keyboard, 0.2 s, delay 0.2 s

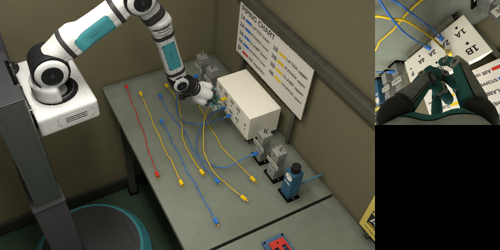R 124 1246 1306, 65 71 28, 65 -70 29, 23, tips 0 32 91, 16 -5 147, -3 -11 124, 8 -14 107, -16 -5 147. Base. Camera 1398, 0 73 68, 100 0 0

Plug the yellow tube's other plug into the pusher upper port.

> d5 r2 s39 e7 z7
